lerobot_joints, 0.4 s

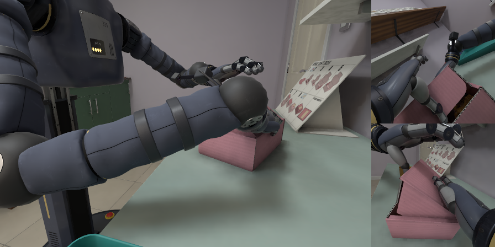R joints 29 23 -25 92 81 -66 -18, 532 -42 855, -19 57 -80, 65 68 33, 31, tips 54 102 78, 27 143 97, 4 153 102, -18 145 98, -30 103 103. L joints 46 42 -67 120 8 -24 44, 512 -23 943, 50 -51 -69, -37 60 -71, 96, tips 15 36 106, 21 -130 106, 4 -130 108, -12 -131 104, -30 -124 85. Torso joints 645. Base. Camera 496 -507 1011, -22 94 -27, 97 24 1
{"right_j1.pos": 29.1, "right_j2.pos": 23.2, "right_j3.pos": -25.0, "right_j4.pos": 91.7, "right_j5.pos": 81.3, "right_j6.pos": -65.5, "right_j7.pos": -18.3, "right_grip.pos": 32, "right_thumb_x.pos": 53.9, "right_thumb_y.pos": 102.4, "right_thumb_z.pos": 78.1, "right_index_x.pos": 26.8, "right_index_y.pos": 143.0, "right_index_z.pos": 96.6, "right_middle_x.pos": 4.4, "right_middle_y.pos": 153.5, "right_middle_z.pos": 102.0, "right_ring_x.pos": -17.6, "right_ring_y.pos": 144.8, "right_ring_z.pos": 97.5, "right_little_x.pos": -30.1, "right_little_y.pos": 103.2, "right_little_z.pos": 102.7, "left_j1.pos": 46.2, "left_j2.pos": 41.6, "left_j3.pos": -66.5, "left_j4.pos": 120.0, "left_j5.pos": 8.0, "left_j6.pos": -24.0, "left_j7.pos": 44.2, "left_grip.pos": 100, "left_thumb_x.pos": 15.0, "left_thumb_y.pos": 36.4, "left_thumb_z.pos": 106.3, "left_index_x.pos": 20.9, "left_index_y.pos": -130.1, "left_index_z.pos": 106.4, "left_middle_x.pos": 4.3, "left_middle_y.pos": -130.5, "left_middle_z.pos": 107.9, "left_ring_x.pos": -12.2, "left_ring_y.pos": -131.0, "left_ring_z.pos": 104.1, "left_little_x.pos": -30.4, "left_little_y.pos": -123.9, "left_little_z.pos": 84.8, "t1.pos": 645.3, "forward.pos": 0.0, "left.pos": 0.0, "turn_left.pos": 0.0}

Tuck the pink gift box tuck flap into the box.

{"right_j1.pos": 28.4, "right_j2.pos": 23.7, "right_j3.pos": -25.7, "right_j4.pos": 93.3, "right_j5.pos": 79.2, "right_j6.pos": -64.2, "right_j7.pos": -20.8, "right_grip.pos": 34, "right_thumb_x.pos": 53.6, "right_thumb_y.pos": 101.2, "right_thumb_z.pos": 79.9, "right_index_x.pos": 26.7, "right_index_y.pos": 143.7, "right_index_z.pos": 96.7, "right_middle_x.pos": 4.5, "right_middle_y.pos": 153.5, "right_middle_z.pos": 101.9, "right_ring_x.pos": -17.7, "right_ring_y.pos": 144.5, "right_ring_z.pos": 97.9, "right_little_x.pos": -28.9, "right_little_y.pos": 101.4, "right_little_z.pos": 103.8, "left_j1.pos": 46.3, "left_j2.pos": 41.6, "left_j3.pos": -66.6, "left_j4.pos": 120.0, "left_j5.pos": 8.0, "left_j6.pos": -23.7, "left_j7.pos": 44.1, "left_grip.pos": 100, "left_thumb_x.pos": 14.1, "left_thumb_y.pos": 33.5, "left_thumb_z.pos": 108.2, "left_index_x.pos": 21.3, "left_index_y.pos": -130.0, "left_index_z.pos": 106.6, "left_middle_x.pos": 4.3, "left_middle_y.pos": -130.8, "left_middle_z.pos": 107.7, "left_ring_x.pos": -12.6, "left_ring_y.pos": -130.7, "left_ring_z.pos": 104.3, "left_little_x.pos": -30.8, "left_little_y.pos": -125.2, "left_little_z.pos": 83.9, "t1.pos": 645.2, "forward.pos": 0.2, "left.pos": 0.0, "turn_left.pos": 0.0}
